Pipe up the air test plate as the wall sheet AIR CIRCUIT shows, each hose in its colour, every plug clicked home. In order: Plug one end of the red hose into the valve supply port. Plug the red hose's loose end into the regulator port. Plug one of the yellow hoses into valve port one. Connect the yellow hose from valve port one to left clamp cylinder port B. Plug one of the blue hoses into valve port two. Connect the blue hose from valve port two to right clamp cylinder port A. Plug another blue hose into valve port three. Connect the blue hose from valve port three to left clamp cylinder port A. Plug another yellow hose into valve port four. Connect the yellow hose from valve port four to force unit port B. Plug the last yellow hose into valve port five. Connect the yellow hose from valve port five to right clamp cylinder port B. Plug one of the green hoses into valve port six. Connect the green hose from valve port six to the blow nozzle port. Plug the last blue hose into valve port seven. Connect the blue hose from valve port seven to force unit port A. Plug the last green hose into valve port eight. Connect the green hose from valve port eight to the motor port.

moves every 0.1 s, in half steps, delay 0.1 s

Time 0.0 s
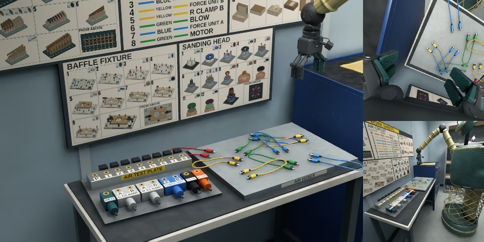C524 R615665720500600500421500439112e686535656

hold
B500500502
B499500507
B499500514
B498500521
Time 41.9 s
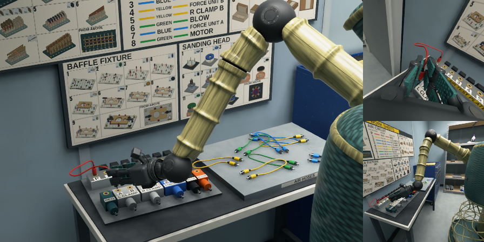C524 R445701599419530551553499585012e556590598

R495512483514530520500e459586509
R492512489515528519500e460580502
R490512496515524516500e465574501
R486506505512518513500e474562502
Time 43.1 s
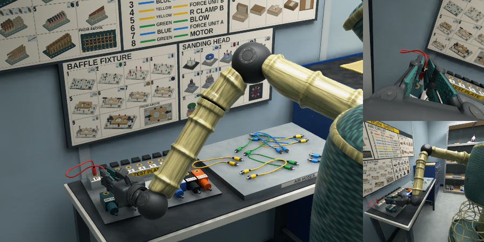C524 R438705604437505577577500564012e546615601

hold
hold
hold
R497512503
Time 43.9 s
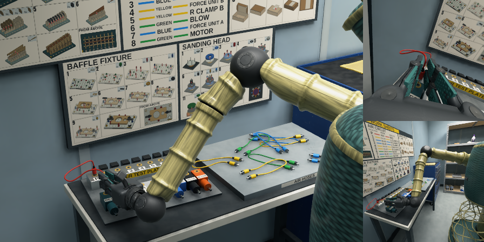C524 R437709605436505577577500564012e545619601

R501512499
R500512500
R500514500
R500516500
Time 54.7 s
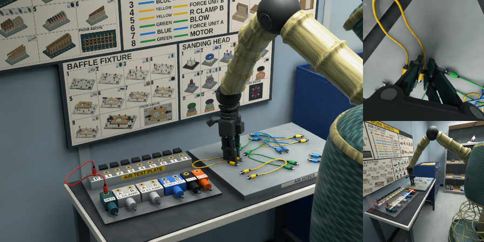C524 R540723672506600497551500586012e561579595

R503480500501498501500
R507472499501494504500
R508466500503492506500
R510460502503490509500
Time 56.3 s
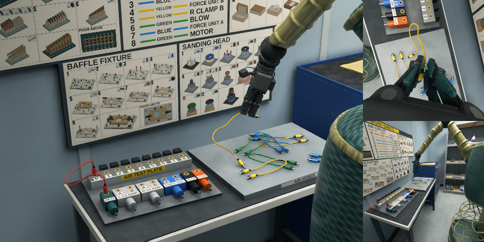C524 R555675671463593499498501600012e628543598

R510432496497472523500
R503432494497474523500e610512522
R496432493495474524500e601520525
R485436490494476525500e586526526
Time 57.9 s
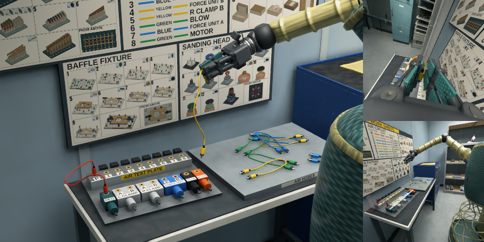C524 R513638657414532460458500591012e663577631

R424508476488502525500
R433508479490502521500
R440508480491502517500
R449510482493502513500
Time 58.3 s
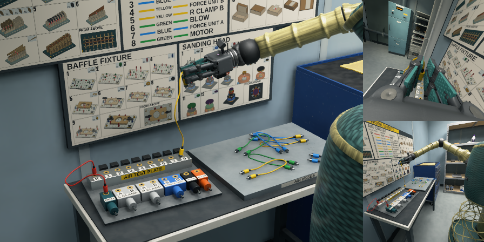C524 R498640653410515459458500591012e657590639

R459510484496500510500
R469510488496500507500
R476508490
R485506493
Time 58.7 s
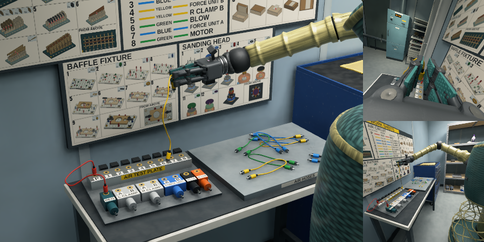C524 R491641650409509459458500591012e652596642

R492504494
hold
R499500499501500501500
hold
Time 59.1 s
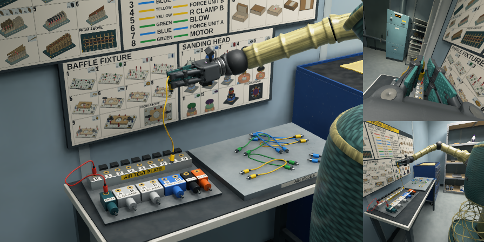C524 R490642650409509459458500591012e651596643

hold
hold
hold
hold
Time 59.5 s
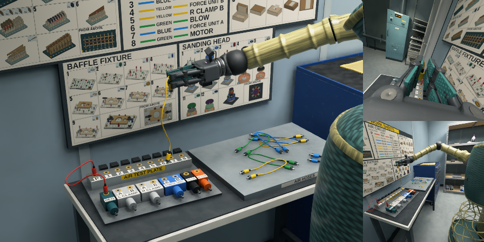C524 R490642650409509459458500591012e651597643

hold
hold
hold
hold
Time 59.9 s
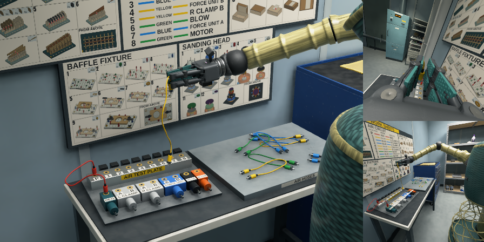C524 R490642650409509459458500591012e651597643

hold
hold
hold
hold
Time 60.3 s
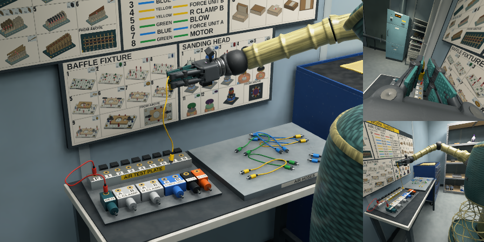C524 R490642650409509459458500591012e651597643

hold
hold
hold
hold
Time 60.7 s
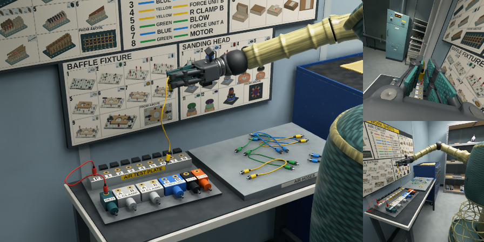C524 R490642650409509459458500591012e651597643

hold
hold
hold
hold
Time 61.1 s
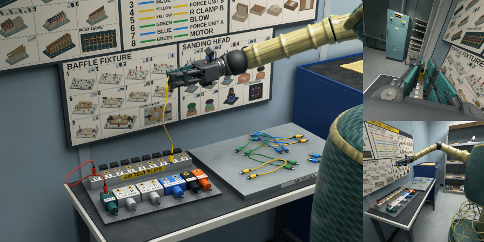C524 R490642650409509459458500591012e651597643

hold
hold
hold
hold
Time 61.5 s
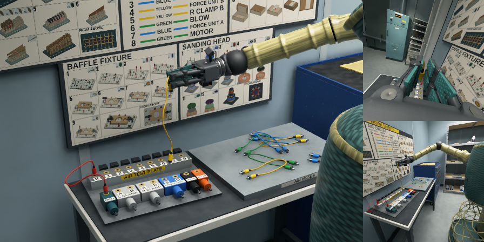C524 R490642650409509459458500591012e651597643

hold
hold
hold
hold
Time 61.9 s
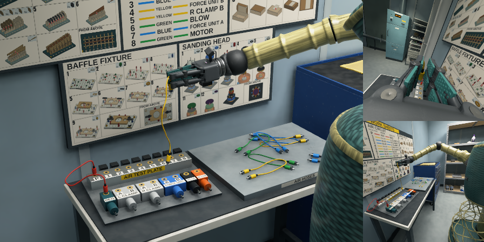C524 R490642650409509459458500591012e651597643

hold
R496504504
R490510510
R484522512
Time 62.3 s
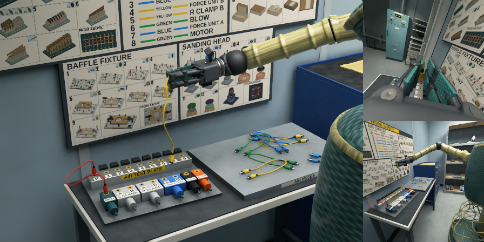C524 R489643651409509459458500591012e650597643

R480532508
R476542504
R473552501
R468558498
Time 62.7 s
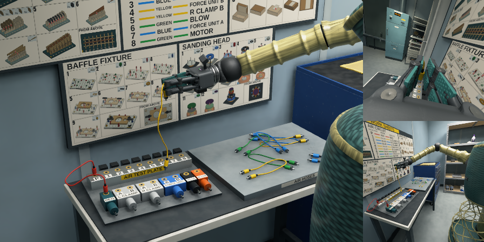C524 R484652652410509458458500591012e644603645

R459560495
R449556482
R444550468
R437544458
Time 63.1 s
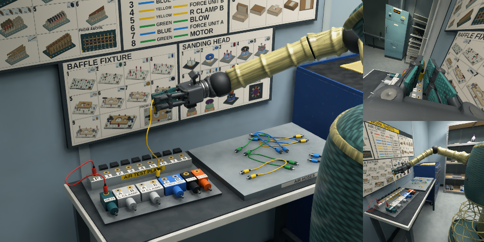C524 R474664649410509458458500591012e633611647

R430542453
R423544449
R420544452
R417546457
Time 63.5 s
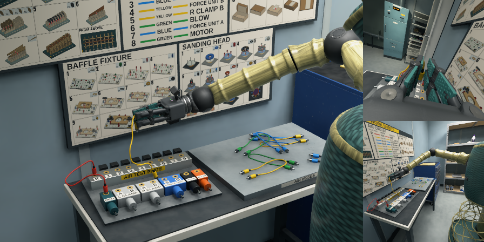C524 R457674638410509458458500591012e618620647

R416548464
R421556476
R432562490
R448566506
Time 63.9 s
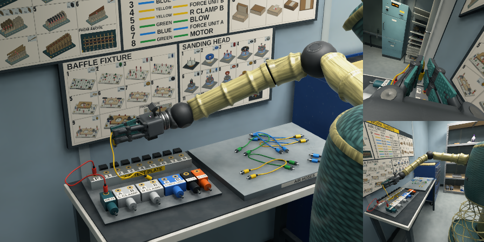C524 R440686633410509458458500591012e601630644

R460568519
R474566528
R485560531
R492546527
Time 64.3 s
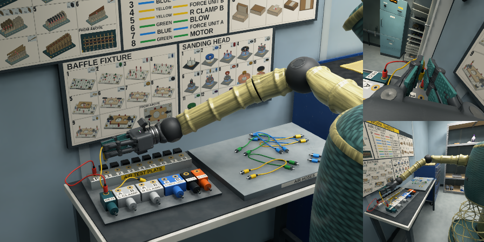C524 R434700638410509458458500591012e591641641

R494534520
R497520514
R498512507
R500504503
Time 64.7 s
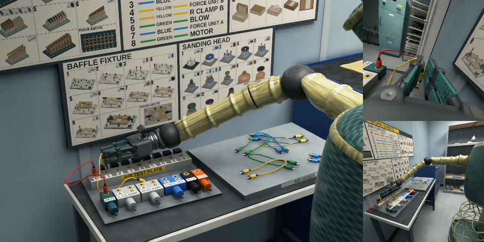C524 R433706642409509459458500591012e589645640

hold
hold
hold
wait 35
R500510500
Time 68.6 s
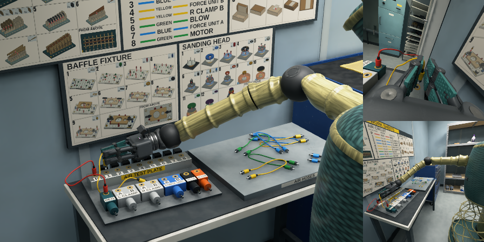C524 R433706642409509459458500591012e589645640

R500518500
R500520500
R500514500
R501510501
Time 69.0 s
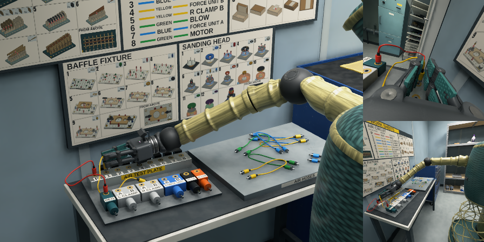C524 R433709642409509459458499591012e588648640

R504514501
R506518503
R504520501
R503524500502500493500
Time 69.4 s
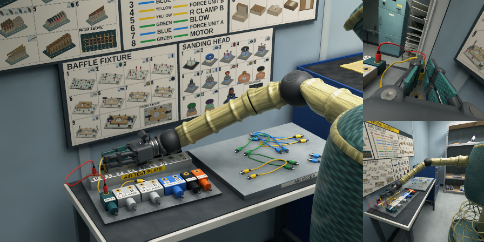C524 R433710642409507459458499591012e588650640

R503526500503500489500
R503524500
R503516500
R501508499
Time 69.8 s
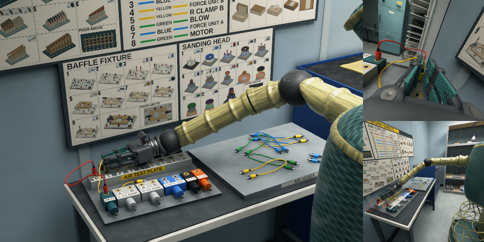C524 R433712642409510459458500591012e587649640

R500500500
R500496500501500496500
hold
R503496500
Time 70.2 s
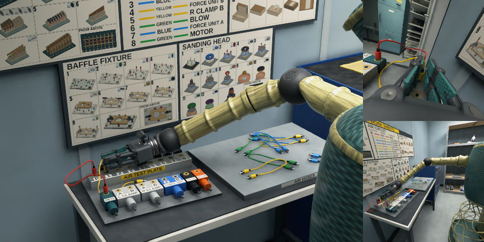C524 R433712642410512459459500591012e587647640

hold
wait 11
R503498500
R503502500500500500512
hold
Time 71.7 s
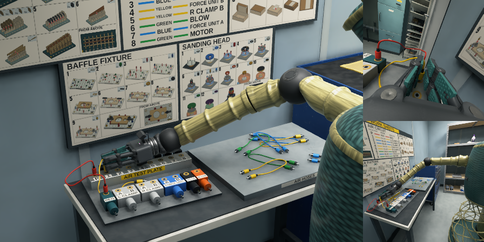C524 R433712642410512459459500591012e587647640

hold
hold
hold
R504498501
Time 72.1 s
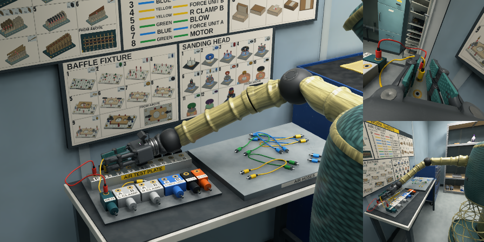C524 R433712642410512459459500591025e588647640

R514496506
R529490513
R541484519
R552472522
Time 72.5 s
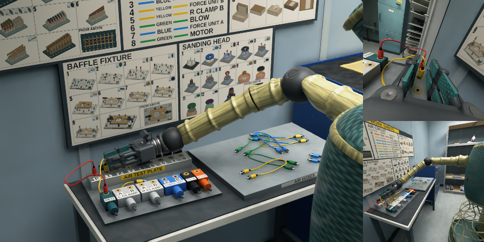C524 R438711644410512459459500591025e593645642

R556464524500500497500
R552458519503500492500
R541460511507498487500
R524468499509498480500
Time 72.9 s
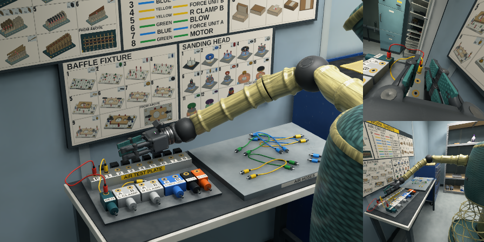C524 R449703649410516460459500591025e603633645

R511480492510498476497
R502488484512498472500
R500496486513500471500e464414465
R500496489510500479500e488458484
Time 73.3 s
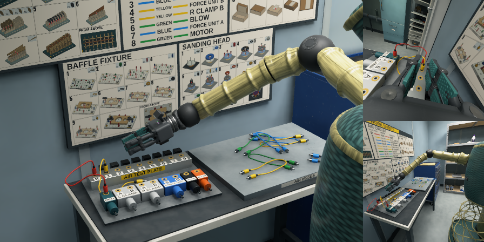C524 R452699647415535461458500591022e599615640

Re514510509
Re527534519
Re527538519
Re527542519
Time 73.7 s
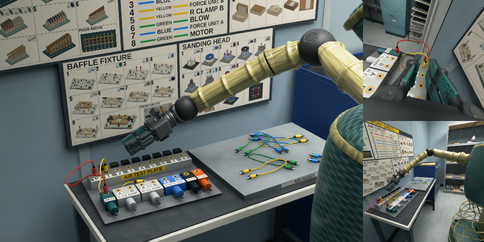C524 R452699646417541463459500591022e603620643

Re525542517
Re524542516
Re522544515
Re521544513
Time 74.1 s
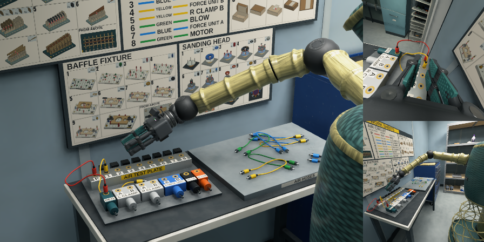C524 R452699646417542462459500591022e608628646

Re520544512
Re518544510
Re520544509
R499498499501500499500e508532506
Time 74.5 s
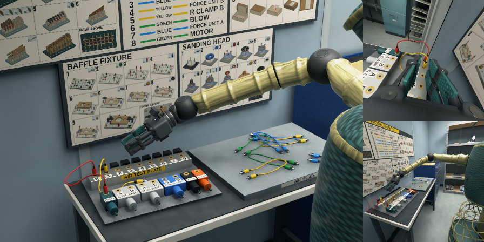C524 R452699646417542462459500591022e612638649

R500498492504500487500e487476496
R502498484510500476500
R500496480515500469500
R500498480515500466500
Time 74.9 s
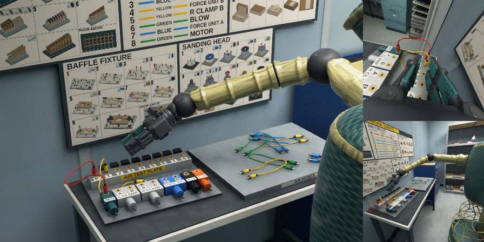C524 R452699644423553465459500591022e606625645

R502502484515500466500
R503506486515500466500
R503506486516500465500e429416441
R500508486516500465500
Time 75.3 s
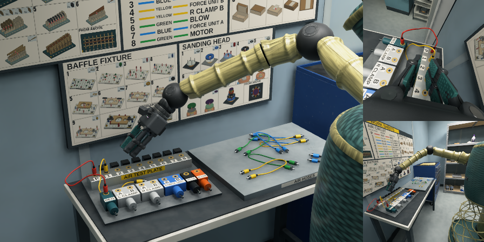C524 R452700641438573472459500591022e593605634

R502512487515500466500
R502512487515500466500
R503512486515500466500
R502512487516500468500
